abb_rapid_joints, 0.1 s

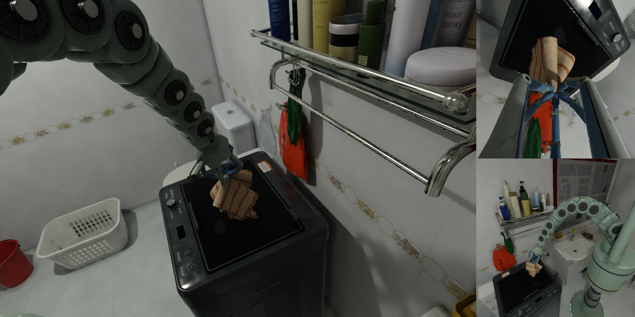R joints -49 18 3 23 21 3 -48, 432 476 1111, 22 38 -90, 26 87 43, 2, tips 0 -13 189, 10 -3 188, 3 5 186, -2 3 185, -6 -2 186. Torso joints 416. Camera 324 -132 1612, 19 78 -59, 92 -36 -17
MoveAbsJ [-49.1,18.1,2.6,22.8,21.3,3.3,-48.1], vmax, fine, tool0;
g_MoveTo 2.3;
Set_thumb [0.0,-12.7,189.3];
Set_index [9.8,-3.2,188.0];
Set_middle [3.4,4.6,186.1];
Set_ring [-2.2,3.0,185.4];
Set_little [-5.7,-1.8,186.3];
Set_torso [416.0];

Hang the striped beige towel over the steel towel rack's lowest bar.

MoveAbsJ [-47.1,17.2,1.3,23.3,25.0,3.1,-41.6], vmax, fine, tool0;
g_MoveTo 37.5;
Set_thumb [0.0,17.5,173.8];
Set_index [-28.3,9.0,165.2];
Set_middle [-16.6,-23.3,166.8];
Set_ring [16.9,-23.1,166.3];
Set_little [28.3,9.2,166.4];
